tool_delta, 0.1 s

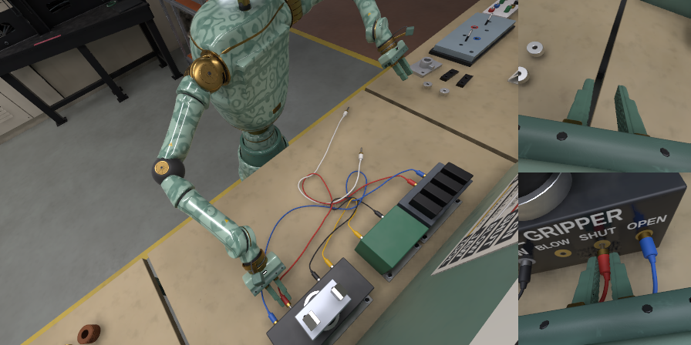R -55 738 61, 48 63 -61, -78 0 -62, 14. L 487 643 833, 54 64 -55, -71 0 -70, 28. Base. Camera 1596, -14 82 55, 99 17 0

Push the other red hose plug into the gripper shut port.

R509500512500502500486 L501501502500500500500 B500500500
